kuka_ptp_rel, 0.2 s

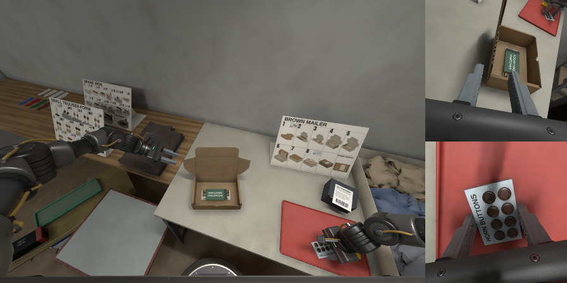R joints 50 69 -118 104 -26 -25 14, 245 -477 818, 1 0 -100, 99 15 1, 57. L joints 65 39 -93 68 -35 43 40, 571 178 1007, -3 -87 -49, -100 -1 7, 35. Torso joints 925. Base. Head 0 48. Camera 129 0 1619, 67 0 -74, 0 -100 0

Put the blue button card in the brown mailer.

R: PTP_REL {A1 3.66, A2 4.29, A3 1.35, A4 6.41, A5 -5.53, A6 -1.60, A7 1.58}
R: GRIP(47.2)
L: PTP_REL {A1 -0.05, A2 0.17, A3 0.06, A4 0.26, A5 0.04, A6 -0.10, A7 0.00}
